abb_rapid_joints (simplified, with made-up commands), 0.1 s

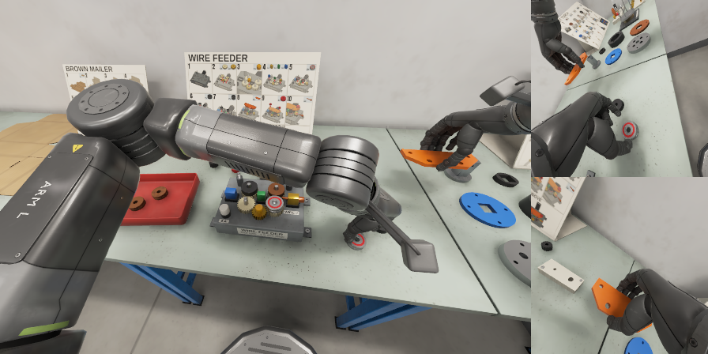R joints 110 67 -78 103 -98 76 -144, 545 -323 118, -1 9 -100, 100 5 0, 47, tips 15 16 124, 21 78 125, 4 78 126, -12 77 122, -27 74 109. L joints 114 8 -92 111 75 -59 52, 373 -152 45, 0 0 -100, -50 86 0, 32, tips 15 -15 124, 15 -79 126, 7 -44 74, -10 -40 66, -21 -39 59. Torso joints 173. Base. Head 8 35. Camera 170 10 394, 69 12 -71, 14 -99 -3
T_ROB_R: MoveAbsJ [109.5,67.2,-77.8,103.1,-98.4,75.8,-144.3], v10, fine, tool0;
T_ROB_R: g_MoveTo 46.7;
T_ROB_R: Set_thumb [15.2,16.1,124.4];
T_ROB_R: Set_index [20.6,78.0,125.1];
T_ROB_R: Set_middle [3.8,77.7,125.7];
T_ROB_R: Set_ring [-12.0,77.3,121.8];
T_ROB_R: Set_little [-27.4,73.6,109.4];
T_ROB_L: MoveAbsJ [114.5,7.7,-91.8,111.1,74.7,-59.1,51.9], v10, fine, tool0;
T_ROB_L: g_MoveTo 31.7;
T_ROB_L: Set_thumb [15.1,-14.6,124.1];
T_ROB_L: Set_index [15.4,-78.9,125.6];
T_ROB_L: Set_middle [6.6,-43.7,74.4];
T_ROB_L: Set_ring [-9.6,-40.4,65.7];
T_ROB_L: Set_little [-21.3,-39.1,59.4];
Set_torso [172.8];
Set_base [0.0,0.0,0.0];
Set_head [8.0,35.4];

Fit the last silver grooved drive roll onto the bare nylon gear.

T_ROB_R: MoveAbsJ [109.6,67.2,-77.8,103.1,-98.4,75.9,-144.3], v10, fine, tool0;
T_ROB_R: g_MoveTo 31.7;
T_ROB_R: Set_thumb [15.1,36.3,120.4];
T_ROB_R: Set_index [21.1,66.6,123.5];
T_ROB_R: Set_middle [4.0,70.5,124.2];
T_ROB_R: Set_ring [-12.5,74.5,121.0];
T_ROB_R: Set_little [-27.3,73.5,109.3];
T_ROB_L: MoveAbsJ [112.8,7.6,-93.4,111.9,71.8,-58.5,53.4], v100, fine, tool0;
T_ROB_L: g_MoveTo 27.0;
T_ROB_L: Set_thumb [15.1,-19.1,124.1];
T_ROB_L: Set_index [15.4,-74.9,125.6];
T_ROB_L: Set_middle [6.7,-43.7,73.7];
T_ROB_L: Set_ring [-9.6,-40.5,65.6];
T_ROB_L: Set_little [-21.2,-39.1,58.8];
Set_base [-0.1,0.1,0.0];
